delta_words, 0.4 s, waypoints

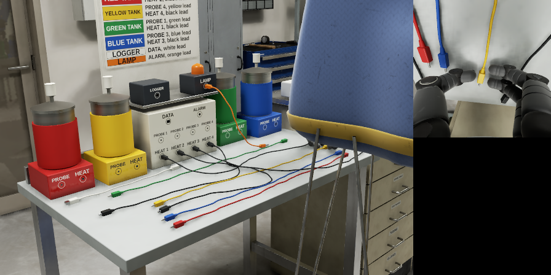R 431 568 1737, 13 98 11, -71 2 70, 22, tips 0 -23 159, 15 21 160, -15 22 161. Base. Camera 575, -1 28 96, 100 3 0

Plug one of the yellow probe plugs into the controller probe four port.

R down 1 close 12t500507499i500495500m500494499 B500500500
